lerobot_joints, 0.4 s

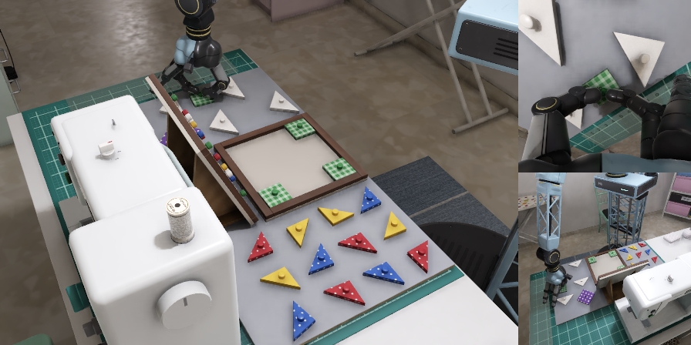R joints -10 71 0 84 2 21 -11, 792 133 37, 7 2 -100, 94 33 8, 6, tips 0 -17 158, 30 117 164, 0 12 160, -30 117 164. Torso joints 671. Camera 7 1019 863, 41 -60 -69, -84 -55 -2
{"j1.pos": -10.2, "j2.pos": 70.7, "j3.pos": -0.1, "j4.pos": 83.7, "j5.pos": 1.9, "j6.pos": 21.3, "j7.pos": -10.6, "grip.pos": 4, "thumb_x.pos": 0.0, "thumb_y.pos": -17.2, "thumb_z.pos": 158.0, "index_x.pos": 30.3, "index_y.pos": 117.0, "index_z.pos": 163.6, "middle_x.pos": 0.0, "middle_y.pos": 11.9, "middle_z.pos": 160.1, "ring_x.pos": -30.3, "ring_y.pos": 117.0, "ring_z.pos": 163.6, "t1.pos": 671.0}

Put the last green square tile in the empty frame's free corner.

{"j1.pos": -10.7, "j2.pos": 68.8, "j3.pos": -0.6, "j4.pos": 85.6, "j5.pos": 2.6, "j6.pos": 21.3, "j7.pos": -9.2, "grip.pos": 0, "thumb_x.pos": 0.0, "thumb_y.pos": -16.2, "thumb_z.pos": 157.1, "index_x.pos": 30.3, "index_y.pos": 114.3, "index_z.pos": 165.3, "middle_x.pos": 0.0, "middle_y.pos": 8.4, "middle_z.pos": 158.0, "ring_x.pos": -30.3, "ring_y.pos": 114.3, "ring_z.pos": 165.3, "t1.pos": 671.1}
